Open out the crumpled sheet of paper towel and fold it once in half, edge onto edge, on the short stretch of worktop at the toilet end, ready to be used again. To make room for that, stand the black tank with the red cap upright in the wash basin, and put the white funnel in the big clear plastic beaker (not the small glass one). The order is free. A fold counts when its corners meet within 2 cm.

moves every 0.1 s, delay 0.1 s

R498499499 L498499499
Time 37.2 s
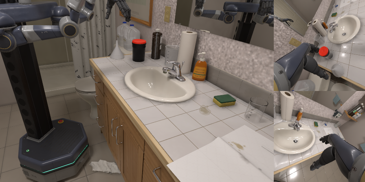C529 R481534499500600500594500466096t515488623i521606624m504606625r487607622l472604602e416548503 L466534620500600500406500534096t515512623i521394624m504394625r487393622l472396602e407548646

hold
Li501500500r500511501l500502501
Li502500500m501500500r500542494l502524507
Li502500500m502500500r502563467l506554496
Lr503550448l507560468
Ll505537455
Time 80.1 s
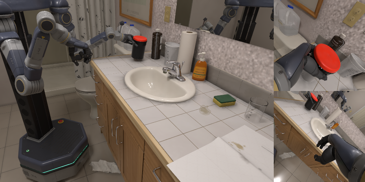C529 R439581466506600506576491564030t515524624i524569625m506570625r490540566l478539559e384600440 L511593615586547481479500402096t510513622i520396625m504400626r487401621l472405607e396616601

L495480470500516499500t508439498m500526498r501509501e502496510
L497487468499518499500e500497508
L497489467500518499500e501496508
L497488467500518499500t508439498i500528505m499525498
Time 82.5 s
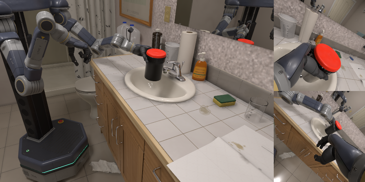C529 R438581466507600506576491564030t515524624i524569625m506570625r490540566l478539559e384600440 L533589503560546435426500432096t513513622i520396625m503400626r487402622l472405607e439595579

L508504485
L504501494
hold
hold
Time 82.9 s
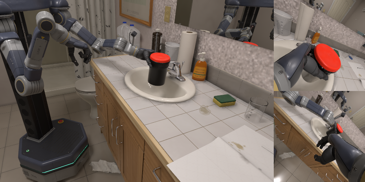C529 R438581466507600506576491564030t515524624i524569625m506570625r490540566l478539559e384600440 L536592496560546435426500432096t513513622i520396625m504400626r487402622l472405607e442592573

hold
hold
hold
hold
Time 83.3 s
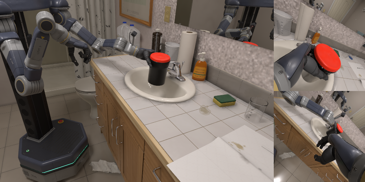C529 R438581466507600506576491564030t515524624i524569625m506570625r490540566l478539559e384600440 L536592497560546435426500432096t513513622i520396625m504400626r487402622l472405607e442591573

L498497502
hold
hold
hold
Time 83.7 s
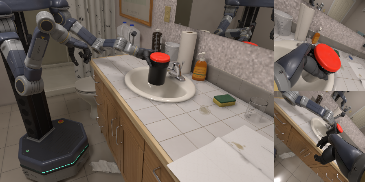C529 R438581466507600506576491564030t515524624i524569625m506570625r490540566l478539559e384600440 L536592497560546435426500432096t513513622i520396625m504400626r487402622l472405607e442592573

L499508501
L501519501499500500500
L502529501499500499500
L502533501t505441498i501524505m499528498r502509502
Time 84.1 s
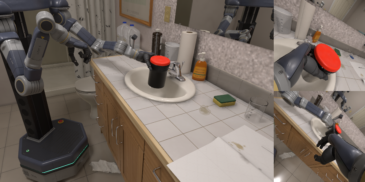C529 R438581466507600506576491564030t515524624i524569625m506570625r490540566l478539559e384600440 L537598497560545434426500432096t513513622i520396625m504400626r487402622l472405607e441593573

L502537501499500499500e494507497
L503537501e496504496
L505533502r501508501e497502494
L507528504e499500493
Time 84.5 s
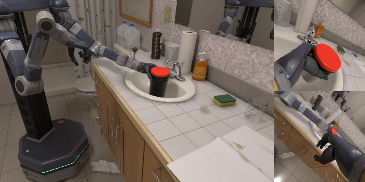C529 R438581466507600506576491564030t515524624i524569625m506570625r490540566l478539559e384600440 L539615497561544434426500432096t514513622i520395624m503400626r487402622l472405607e437597572

L510520506e502497493
L512516507e504495493
L512511507e505494493
L509510506e505494493
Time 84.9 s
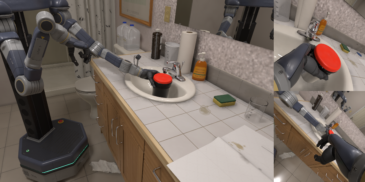C529 R438581466507600506576491564030t515524624i524569625m506570625r490540566l478539559e384600440 L544625499561544434426500432096t514513622i520396625m503400626r487402622l472405607e438596569

L505507504
L501505502
L499505502
L498505501
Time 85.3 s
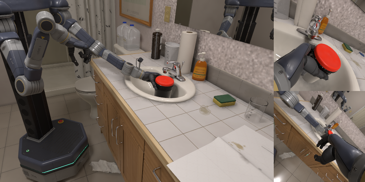C529 R438581466507600506576491564030t515524624i524569625m506570625r490540566l478539559e384600440 L547629500561544434426500432096t514513622i520395625m503400626r487402622l472405607e439595567

L498505501
L499504501
L499502501
Lt501442498
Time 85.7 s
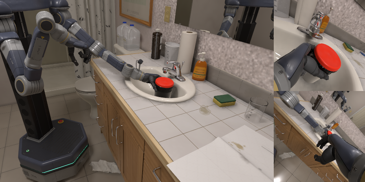C529 R438581466507600506576491564030t515524624i524569625m506570625r490540566l478539559e384600440 L547632501561544434426500432096t516513622i520395624m503400626r487402622l472405607e439595566

hold
hold
hold
Rt500499501i500502501m500499500
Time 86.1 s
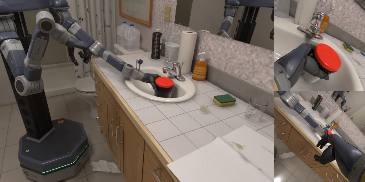C529 R438581466507600506576491564030t515524624i524569625m506570625r490540566l478539559e384600440 L547632501561544434426500432096t516513622i520395624m503400626r487402622l472405607e439595566

Rt500492502i499511502m500492496 Lt499442498
Rt500479502i496524502m499477477
Rt500470499i494530498m500477462
Rt500473497i494524496m499486462
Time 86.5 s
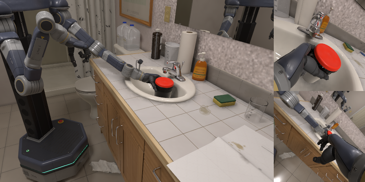C529 R438581466507600506576491564045t515510626i522588628m506552610r490540566l478539559e384600440 L547632501561544434426500432096t515513622i520395624m503400626r487402622l472405607e439595566

Ri498513497m500496477
Ri497505498m501499489
Rm501499494 Lt498442498m501528498
Ri498500500m501500496
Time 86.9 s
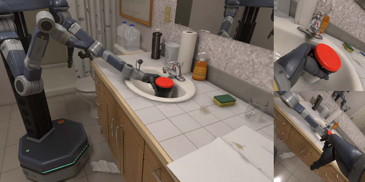C529 R438581466507600506576491564071t515489623i517606624m506544577r490540566l478539559e384600440 L547631501561544434426500432096t515513622i520395624m503400626r487402622l472405607e439595566

hold
hold
L499498501500500500500
hold
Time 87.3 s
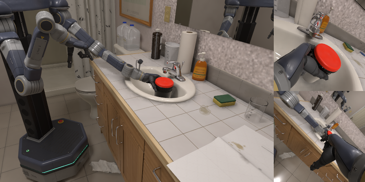C529 R438581466507600506576491564071t515488623i516606624m506544574r490540566l478539559e384600440 L547631501561544434426500433096t514513622i520395625m504400627r487402622l472405607e439595566

hold
hold
hold
L499498501500500500500
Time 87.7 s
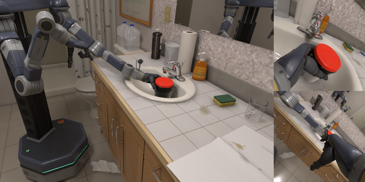C529 R438581466507600506576491564071t515488623i516605624m506544574r490540566l478539559e384600440 L547631501561544433426500433096t513513622i520395625m504400627r487401622l472405607e438595567

hold
hold
hold
Lt501451501i501521504m499523499r501507501
